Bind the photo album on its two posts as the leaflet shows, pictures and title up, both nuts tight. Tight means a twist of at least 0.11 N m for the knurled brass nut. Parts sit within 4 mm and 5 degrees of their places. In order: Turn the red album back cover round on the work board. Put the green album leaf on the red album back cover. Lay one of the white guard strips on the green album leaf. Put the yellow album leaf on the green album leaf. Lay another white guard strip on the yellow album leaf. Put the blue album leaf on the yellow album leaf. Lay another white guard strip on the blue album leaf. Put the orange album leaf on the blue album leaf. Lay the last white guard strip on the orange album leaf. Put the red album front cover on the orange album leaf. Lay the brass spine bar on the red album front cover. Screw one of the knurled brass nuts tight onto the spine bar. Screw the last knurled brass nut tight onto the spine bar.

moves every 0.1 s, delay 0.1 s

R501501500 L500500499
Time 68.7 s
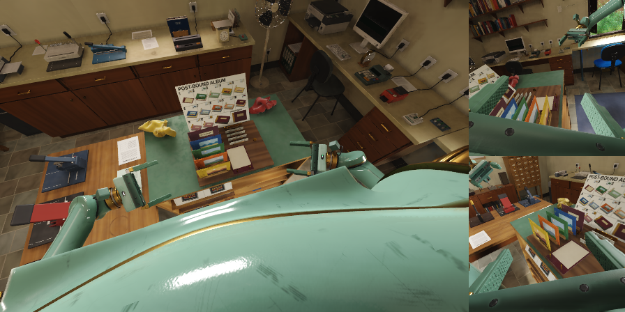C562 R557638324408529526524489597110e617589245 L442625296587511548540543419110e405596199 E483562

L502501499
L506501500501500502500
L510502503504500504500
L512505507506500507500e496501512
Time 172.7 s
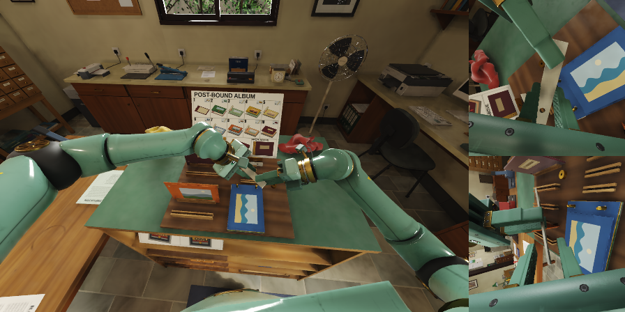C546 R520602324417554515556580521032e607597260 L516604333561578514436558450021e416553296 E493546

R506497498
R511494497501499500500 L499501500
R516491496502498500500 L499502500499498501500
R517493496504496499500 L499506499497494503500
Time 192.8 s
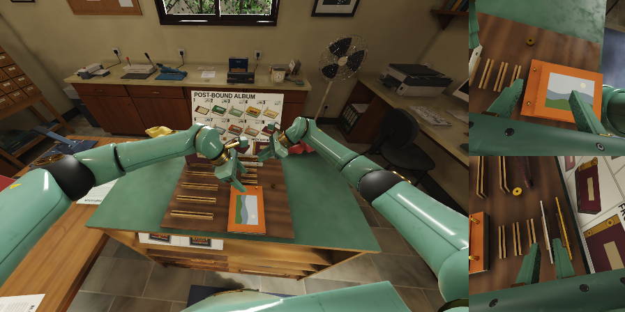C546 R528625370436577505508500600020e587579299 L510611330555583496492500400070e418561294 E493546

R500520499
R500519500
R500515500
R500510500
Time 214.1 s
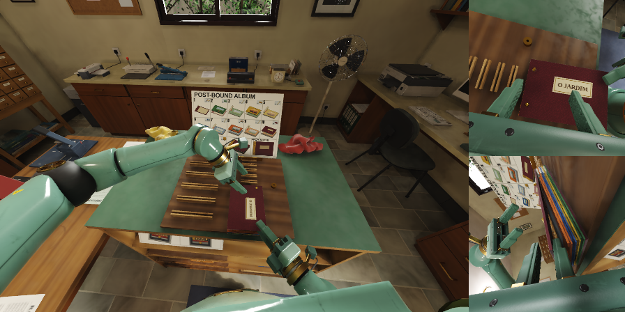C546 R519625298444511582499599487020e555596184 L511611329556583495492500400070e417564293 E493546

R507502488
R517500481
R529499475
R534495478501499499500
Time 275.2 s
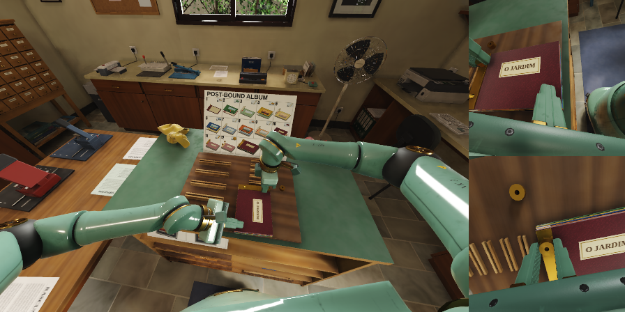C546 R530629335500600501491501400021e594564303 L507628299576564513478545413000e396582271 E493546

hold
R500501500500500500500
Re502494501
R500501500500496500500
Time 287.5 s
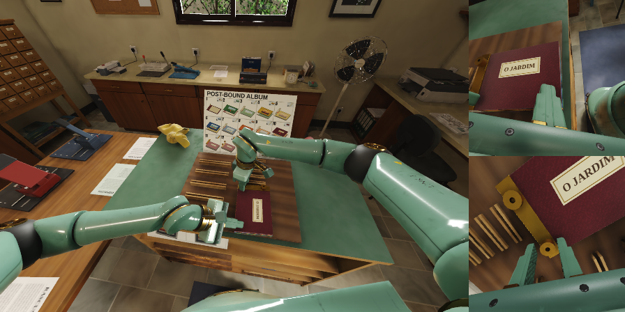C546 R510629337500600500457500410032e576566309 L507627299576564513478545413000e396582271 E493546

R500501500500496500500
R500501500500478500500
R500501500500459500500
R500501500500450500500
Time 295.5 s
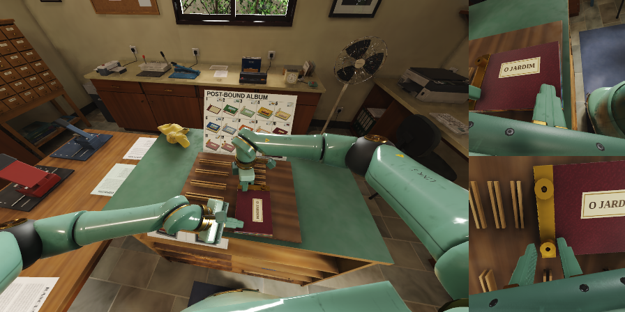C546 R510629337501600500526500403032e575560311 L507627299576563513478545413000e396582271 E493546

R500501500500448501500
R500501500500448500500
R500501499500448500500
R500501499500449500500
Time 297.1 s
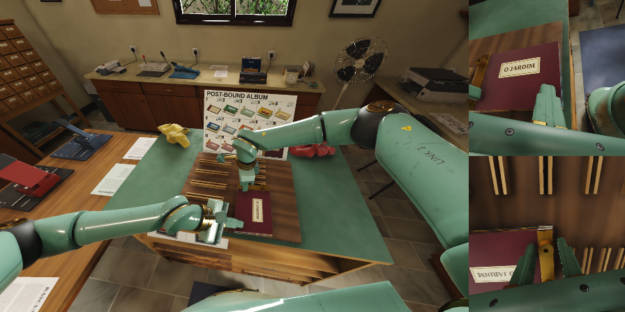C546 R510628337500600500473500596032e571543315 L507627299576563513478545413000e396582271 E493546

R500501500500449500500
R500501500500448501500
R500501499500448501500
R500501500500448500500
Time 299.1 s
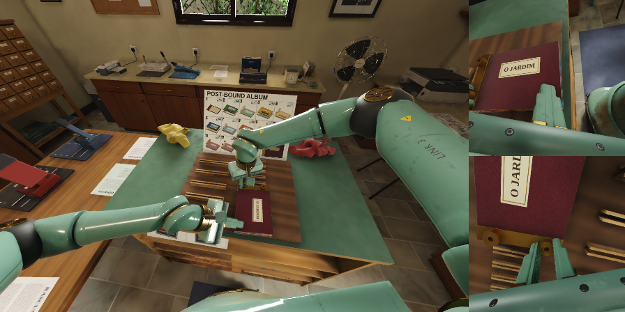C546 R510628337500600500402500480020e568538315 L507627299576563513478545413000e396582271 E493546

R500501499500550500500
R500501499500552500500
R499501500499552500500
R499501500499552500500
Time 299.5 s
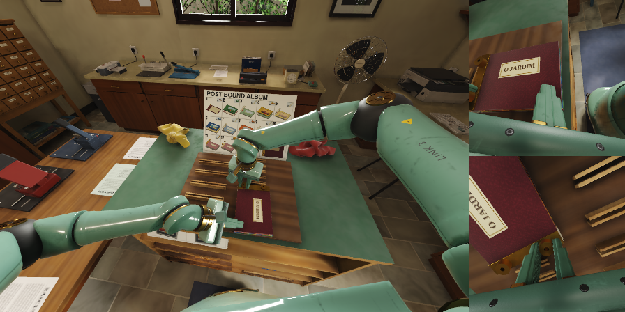C546 R510629337500600500416500554020e570541315 L507627299576564513478545413000e396582271 E493546

R499501500500552499500
R499501500500552499500
R499501500500552500500
R499501500500552500500
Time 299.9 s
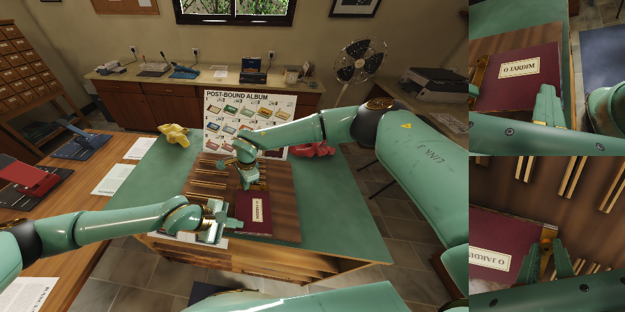C546 R510629337500600500478500598020e571544315 L507627299576564513478545413000e396582271 E493546

R499501501500552500500
R499501501500552500500
R500501501500552499500
R500501502500552499500
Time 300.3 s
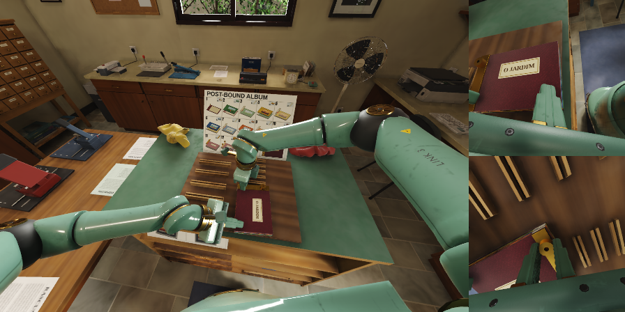C546 R510629337500600500554500584020e572547314 L507627299576564513478545413000e396582271 E493546

R500501502500552500500
R500501502501552500500
R500501503501552499500
R500501503500552499500
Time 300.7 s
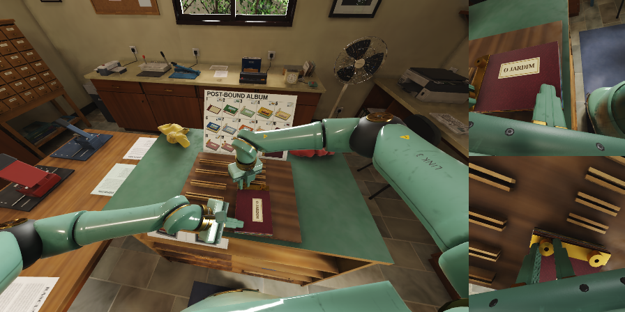C546 R510629337500600500598500522020e574551314 L507627299576563513478545413000e396582271 E493546

R500501503500552499500
R501501503501552499500
R501501503501552499500
R501501503501552499500
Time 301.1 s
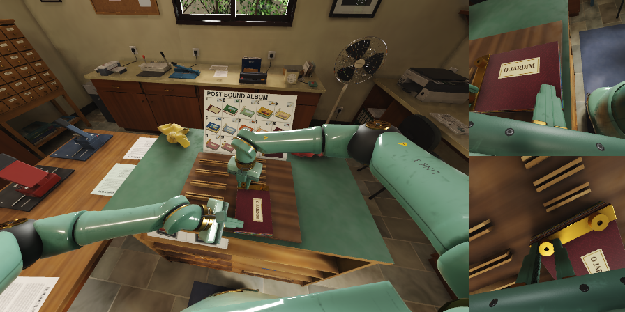C546 R510629337500600499584500446020e575556312 L507627299576563513478545413000e396582271 E493546

R501501503500552499500
R501501502500552499500
R501501502500552499500
R501501502500552499500
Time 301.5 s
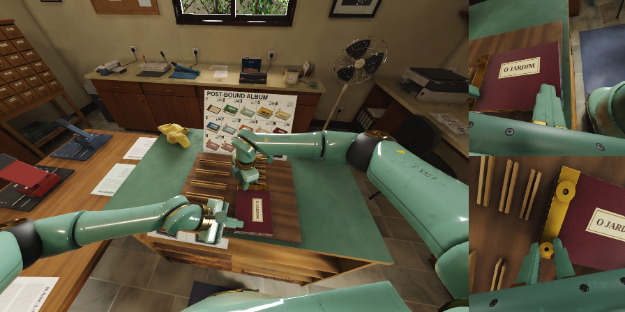C546 R510629337500600499522499402020e575561311 L507627299576563513478545413000e396582271 E493546

R501501502500552499500
R501501501500549499500
R501500501500530500500
R501500501500510500500
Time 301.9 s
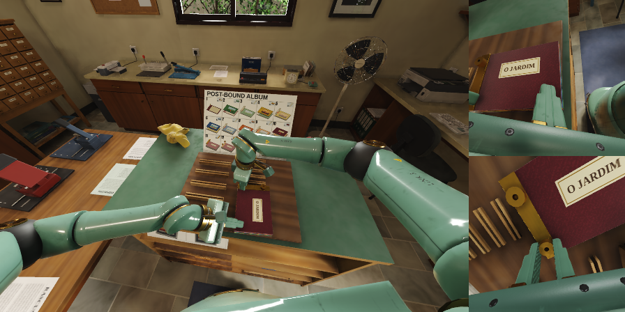C546 R510629337500600499458499409020e576565309 L507627299576563513478545413000e396582271 E493546

hold
hold
R500500501500500500514
R500500501500500500512
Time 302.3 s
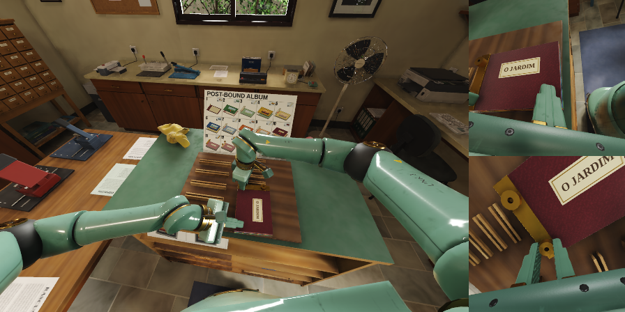C546 R510629337500600500456499410025e576565309 L507627299576563513478545413000e396582271 E493546

hold
R500501499
R500501499500488500500
R500501500500467500500
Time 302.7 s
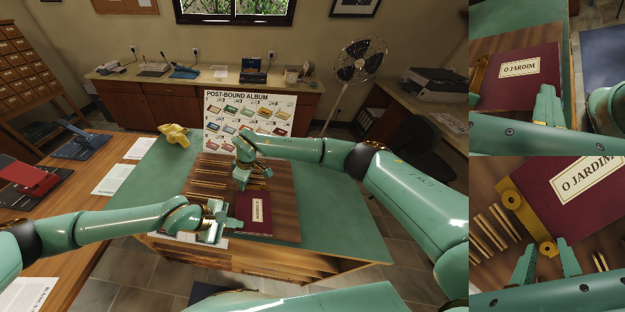C546 R510629337500600499463499407032e576565309 L507627299576563513478545413000e396582271 E493546

R500501500501453500500
R500502499501448500500
R500501499500448500500
R500501500500448500500
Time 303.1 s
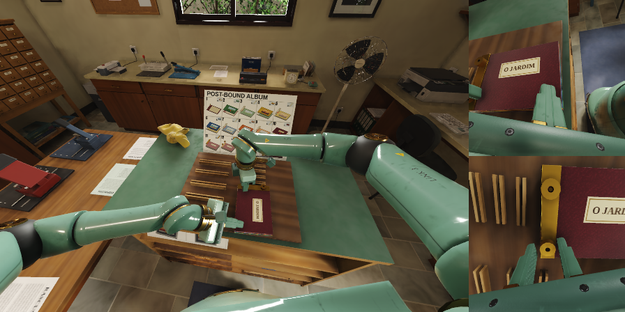C546 R510629337500600500536500407032e575560311 L507627299576563513478545413000e396582271 E493546

R501501500500448501500
R501501500500449501500
R500500500500449500500
R500501499500448500500
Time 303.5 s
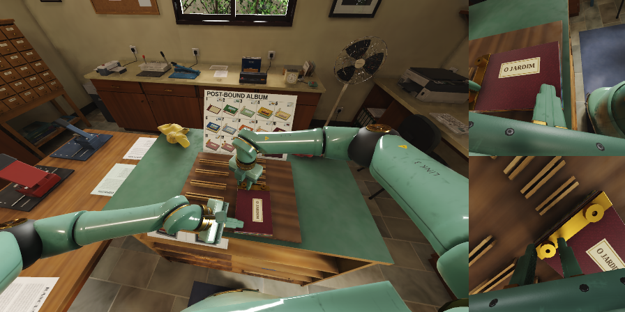C546 R510629337500600500591500459032e574555313 L507627299576563513478545413000e396582271 E493546

R500501500500448500500
R500501500500448500500
R500500500500448501500
R500501500500448501500
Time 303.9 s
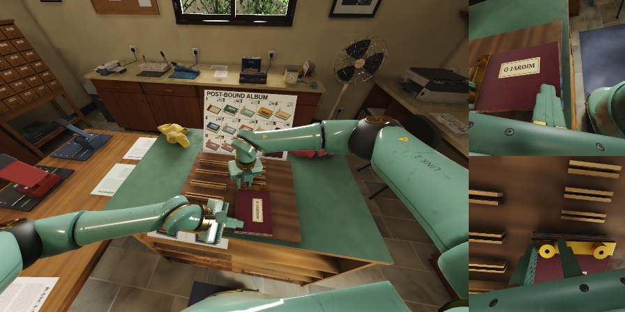C546 R510629338500600500593500536032e573550314 L507627299576563513478545413000e396582271 E493546

R500501499500449500500
R500500500500449500500
R500501500500448501500
R500501500500448501500
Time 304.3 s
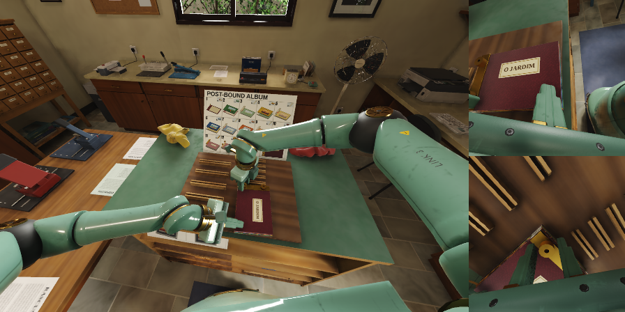C546 R510629338500600500541500591032e572546314 L507627299576563513478545413000e396582271 E493546

R500501499500448500500
R500501500500448500500
R500501500500449501500
R500501500500448501500
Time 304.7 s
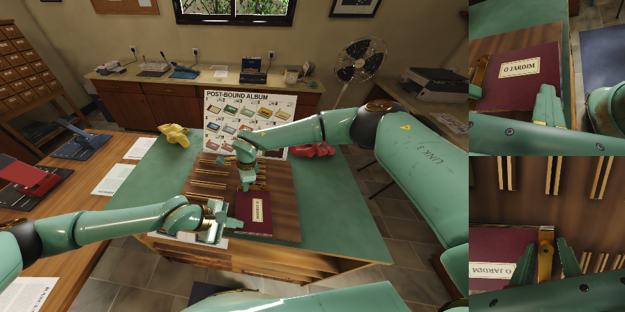C546 R510629338500600500465499593032e571543315 L507627299576563513478545413000e396582271 E493546

R500501500500448500500
R500501499500448500500
R500500500500449500500
R501501500500449500500
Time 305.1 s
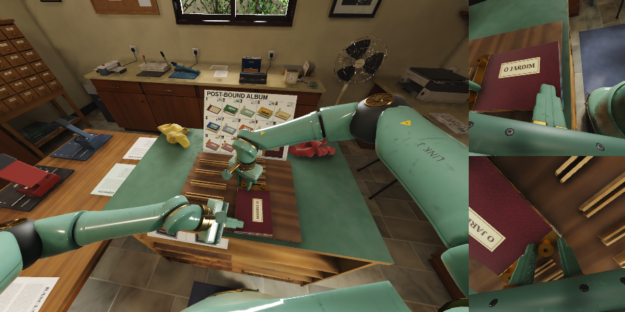C546 R510629337500600500409500541032e569540315 L507627299576563513478545413000e396582271 E493546

R500501500500448501500
R500501499500448501500
R500501500500460500500
R500501500500481499500
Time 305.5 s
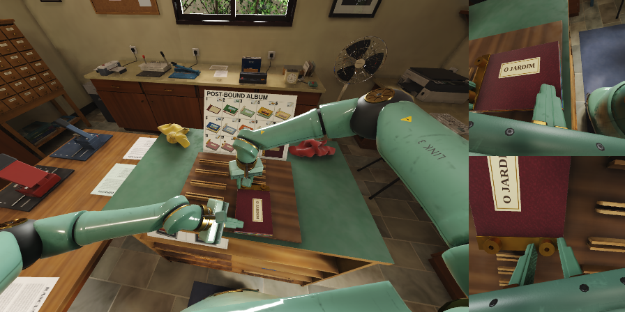C546 R510629337499600500404499471032e568538315 L507627299576563513478545413000e396582271 E493546

R500501500500495500500
hold
hold
R501501499500501499482
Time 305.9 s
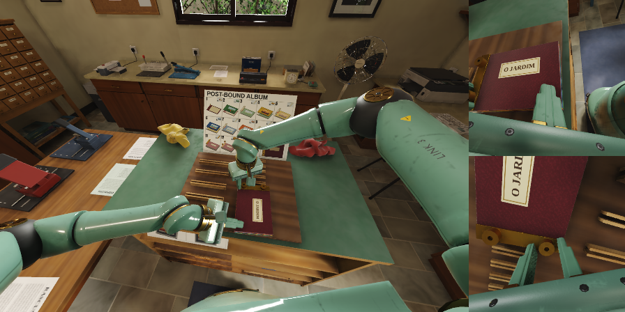C546 R510629338499600500406499466032e568538315 L507627299576563513478545413000e396582271 E493546

hold
R500501500500500500500
hold
R500501500500512500500
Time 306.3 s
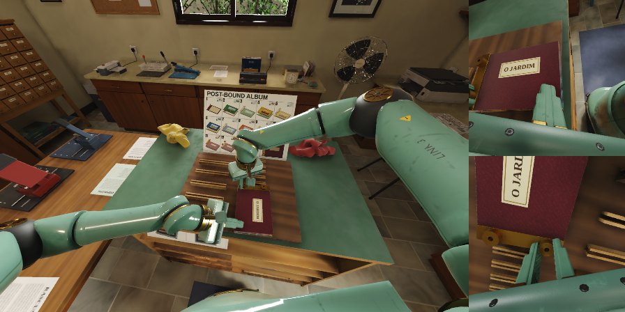C546 R510629337500600500406500467020e568538315 L507627299576563513478545413000e396582271 E493546

R500501500500532500500
R500501500500547500500
R500501500500552500500
R499501500500552500500
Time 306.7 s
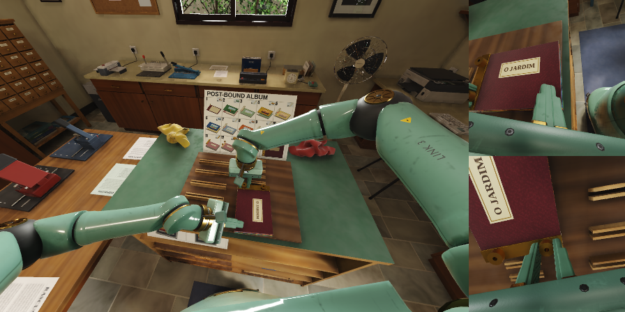C546 R510629337500600500404500527020e569540315 L507627299576563513478545413000e396582271 E493546

R499501500500552500500
R499501500500551500500
R499501500500551500500
R499501501500552499500
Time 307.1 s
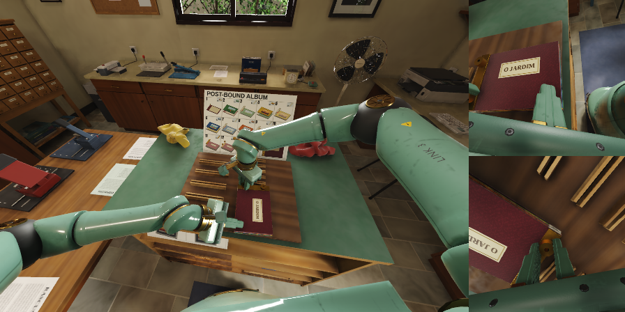C546 R510629337500600501451499587020e571542315 L507627299576564513478545413000e396582271 E493546

R500501501499552499500
R499501501500552500500
R499501501500552500500
R499501501500552500500
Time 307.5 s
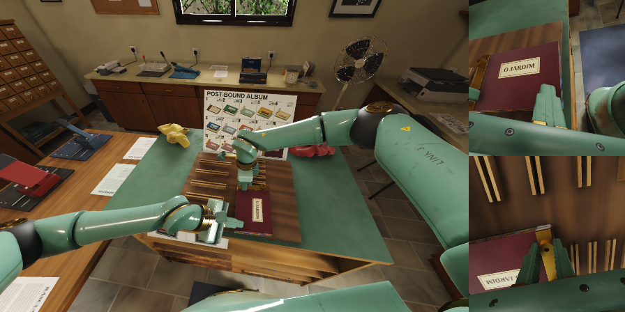C546 R510629337500600500527500596020e572546315 L507627299576564513478545413000e396582271 E493546

R500501501500552500500
R500501501500552499500
R500501502500552499500
R500501502500552499500
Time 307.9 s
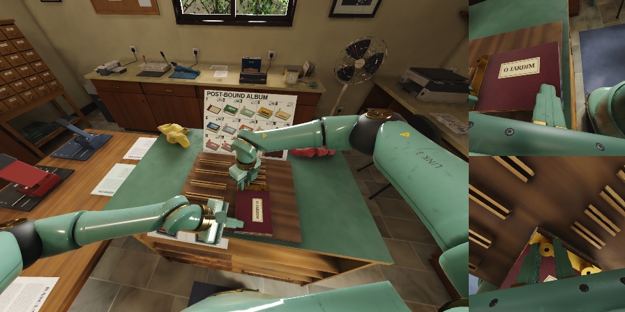C546 R510629337500600500587500549020e573549314 L507627299576563513478545413000e396582271 E493546

R500501502501552499500
R500501502501552499500
R500501502501552500500
R500501502500552500500
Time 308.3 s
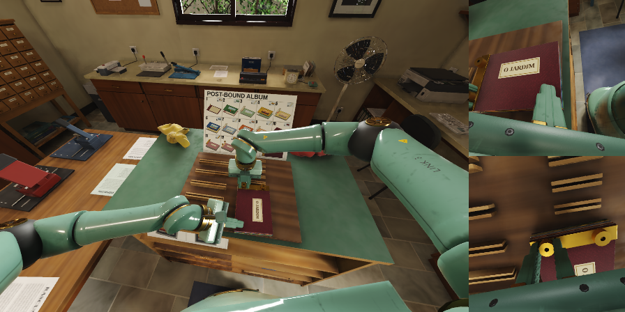C546 R510629337500600500596500473020e574554313 L507627299576563513478545413000e396582271 E493546

R501501502500552499500
R501501502500552499500
R501501502500552499500
R501501502500552499500
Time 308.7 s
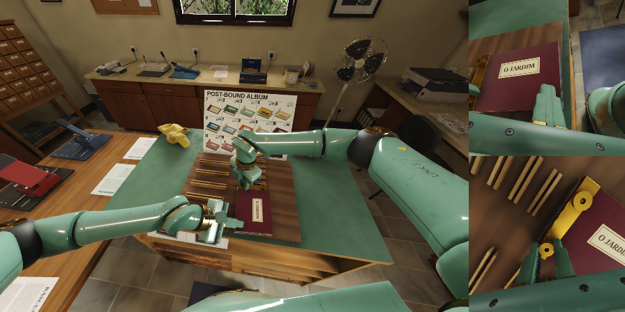C546 R510629337500600499549500413020e575559312 L507627300576563513478545413000e396582271 E493546

R500501502500552499500
R500501501500552499500
R500501501500552499500
R500501501500540500500
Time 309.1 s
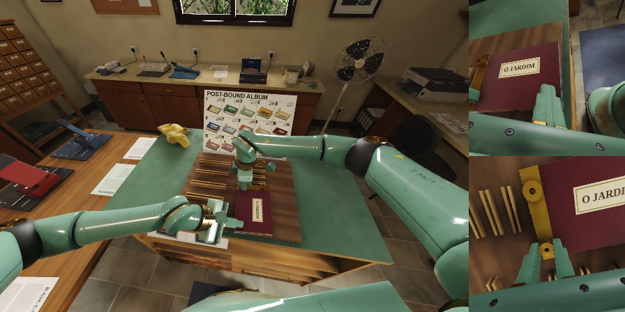C546 R510629337500600500473500404020e576564310 L507627299576563513478545413000e396582271 E493546

R500501501500519500500
hold
hold
R500501501500500500514
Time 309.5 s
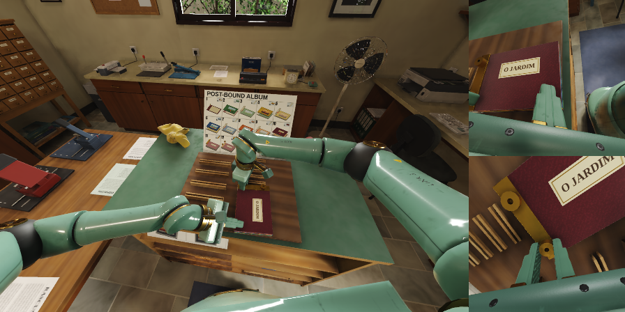C546 R510629337500600500457500410020e576565309 L507627300576563513478545413000e396582271 E493546

R500501501500500500512
hold
hold
R500500499500496500500
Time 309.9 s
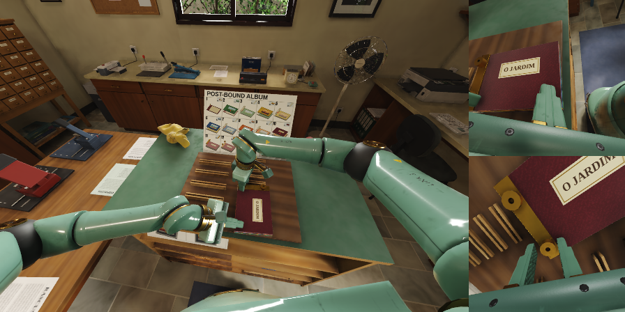C546 R510629337500600500456500410032e576565309 L507627299576563513478545413000e396582271 E493546

R500500499500478500500
R500501500500458500500
R500502500500449500500
R500501500500448501500
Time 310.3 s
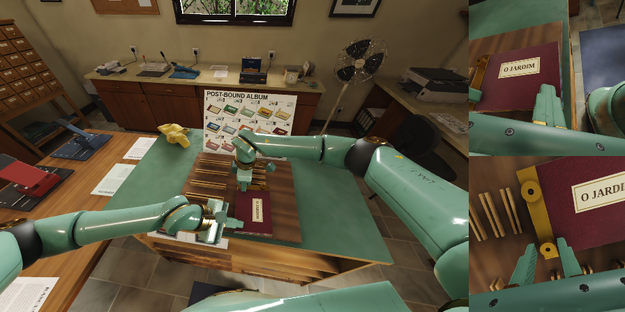C546 R510629338500600500507500400032e575561311 L507627299576563513478545413000e396582271 E493546

R500501499500448501500
R500501499500448500500
R500500499500449500500
R500500500500449501500
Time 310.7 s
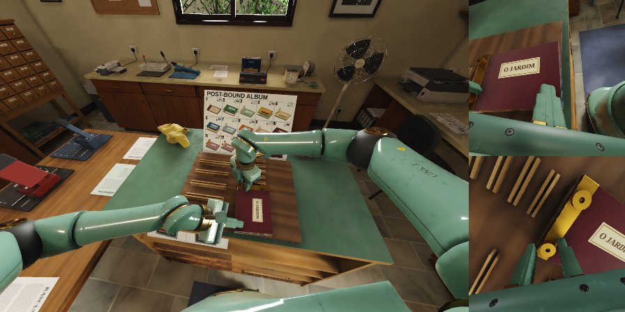C546 R510629337501600500575499434032e575556312 L507627299576563513478545413000e396582271 E493546

R501501500500448501500
R501501500500448500500
R500501500500448500500
R500501500500448501500
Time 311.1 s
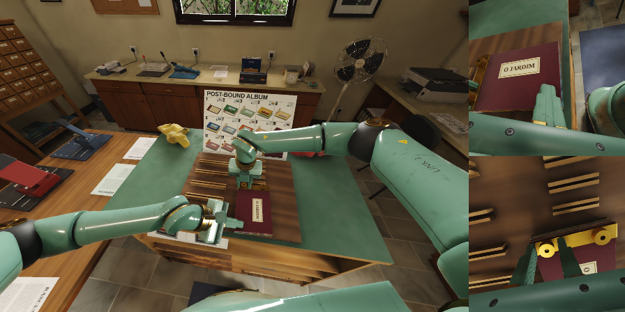C546 R510629338501600500600499507032e573552313 L507627299576563513478545413000e396582271 E493546

R500501499500448501500
R500500500500448501500
R500500500500449500500
R500501500501449500500
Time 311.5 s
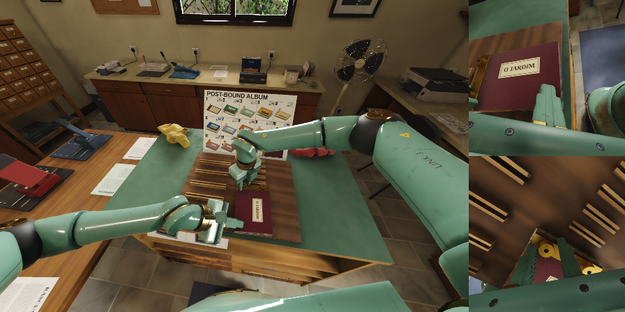C546 R510629338500600500565500576032e572548314 L507627299576563513478545413000e396582271 E493546

R500501499500448501500
R500501500500448501500
R500501500500449501500
R500501500500452500500
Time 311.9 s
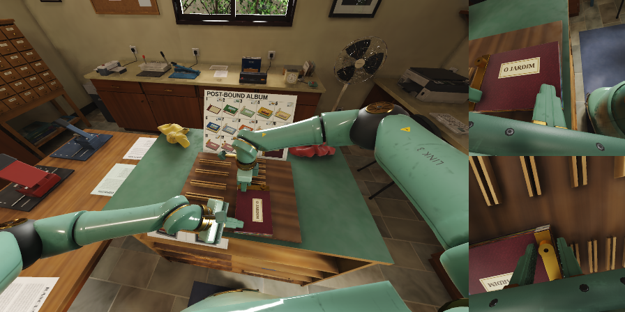C546 R510629337500600500493499600032e571544315 L507627299576563513478545413000e396582271 E493546

R500501500500470500500
R500501500500489500500
hold
hold
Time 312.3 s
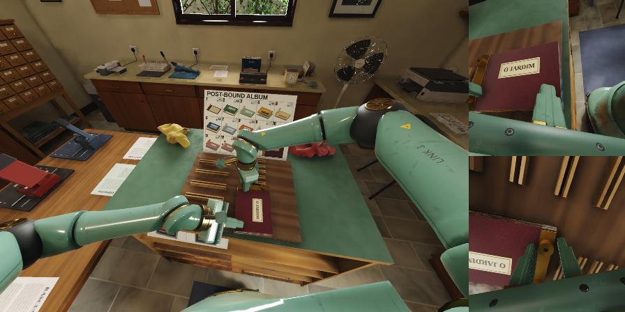C546 R510629337500600500466500594032e571543315 L507627299576563513478545413000e396582271 E493546

R500501500500501500468
hold
hold
hold
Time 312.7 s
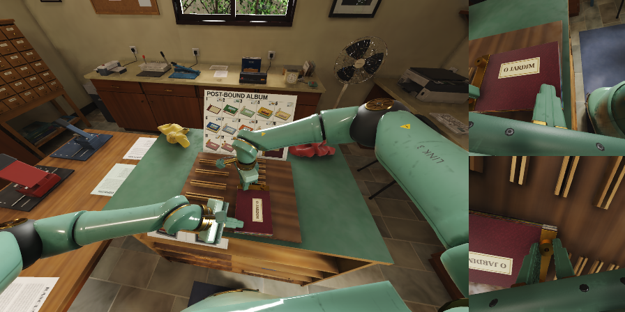C546 R510629337500600500467500594020e571543315 L507627299576563513478545413000e396582271 E493546

R500501500500503500500
R500501500500522500500
R500501501500542500500
R500501501500550500500
